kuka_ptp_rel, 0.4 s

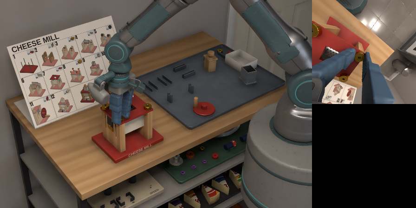R joints -49 35 102 9 41 20, 383 441 154, -5 10 -99, -37 92 11, 24. Torso joints 269. Base. Camera -759 1073 1165, 67 -46 -59, -56 -83 1

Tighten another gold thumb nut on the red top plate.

PTP_REL {A1 -0.60, A2 -0.55, A3 1.06, A4 -3.11, A5 -2.89, A6 28.67}
GRIP(0.0)
